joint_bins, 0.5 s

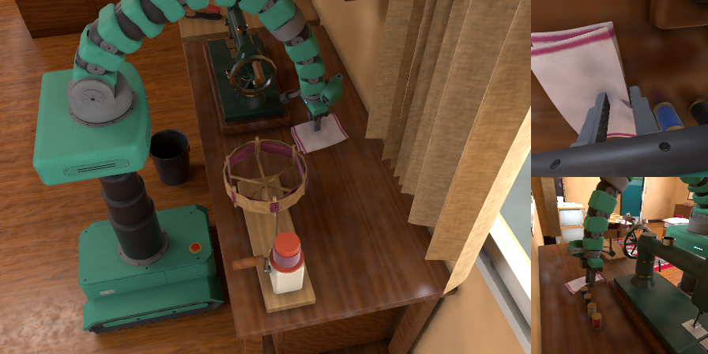R joints 3 20 0 21 2 9 -14, 641 -34 25, 12 2 -99, -15 99 0, 26. Torso joints 345. Camera 257 -1097 1118, 13 62 -77, 98 -21 -1

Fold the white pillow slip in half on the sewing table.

124 128 126 129 131 127 134 61 128
